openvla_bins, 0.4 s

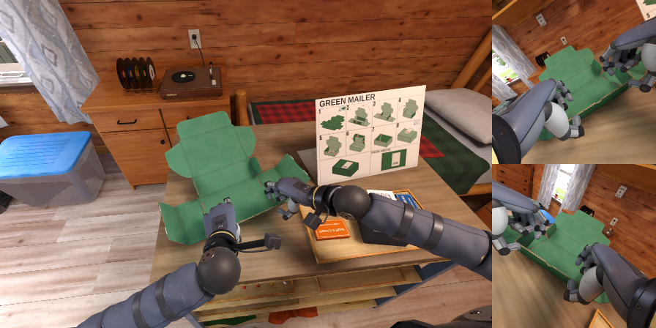R 78 118 633, -38 57 73, -57 -76 30, 20, tips 17 22 106, 17 71 107, 6 43 75, -10 40 66, -21 40 59. L -31 157 594, 15 38 91, 28 87 -41, 20, tips 17 -22 106, 17 -72 108, 6 -43 75, -10 -40 66, -22 -39 59. Base. Head -13 46. Camera 632, 0 -69 -72

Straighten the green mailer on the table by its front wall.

126 135 142 132 127 131 35 129 132 128 129 124 128 128 128 128 128 128 128 128 128 128 125 135 142 132 126 127 35 128 125 128 128 132 128 128 128 128 128 128 128 128 128 128 128 128 128 128 128
